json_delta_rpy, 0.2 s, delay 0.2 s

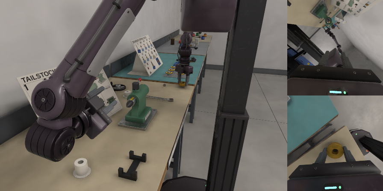R 137 -434 29, 0 0 -100, -82 57 0, 52. L 288 445 270, -9 -100 0, 71 -6 71, 40. Base. Camera 61 931 494, 23 -90 -38, -97 -25 0

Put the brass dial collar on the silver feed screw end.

{"right": {"position": {"x": -0.1, "y": 0.1, "z": 3.4}, "grip": 0.38}}
